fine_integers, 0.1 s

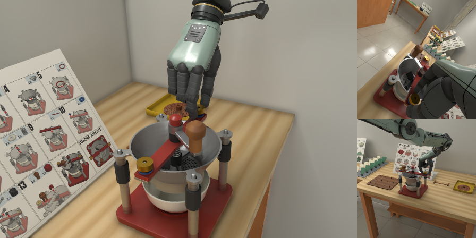R 704 -25 188, 0 0 -100, -14 99 0, 19, tips 20 30 149, 20 82 150, 8 52 89, -13 49 80. Base. Camera 387 444 482, 54 -68 -50, -79 -61 -2
70421,-2537,18759,2205,-31322,-58,1873,1963,2955,14876,2028,8242,15039,805,5233,8934,-1345,4875,7959,0,0,0

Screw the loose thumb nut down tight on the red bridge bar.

70435,-2528,18746,2075,-31331,-59,1477,1963,3305,14876,2078,7791,15039,796,5234,8924,-1350,4899,7928,9,-1,-1
